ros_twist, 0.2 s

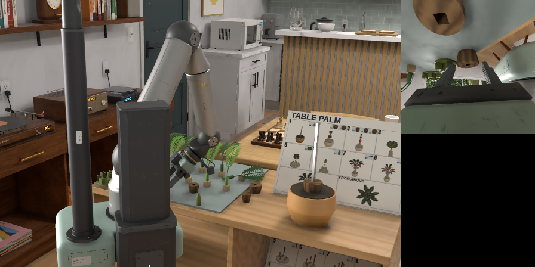R 256 -131 47, 5 69 -72, -100 7 0, 62. Base. Camera -1272 202 686, 92 -28 -28, -28 -96 2

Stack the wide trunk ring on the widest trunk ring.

twist: {linear: {x: 0.001, y: 0.000, z: -0.036}, angular: {x: -0.02, y: 0.00, z: -0.02}}
gripper: {position: 0.062}
cmd_vel: {linear: {x: 0.000, y: 0.000}, angular: {z: 0.00}}
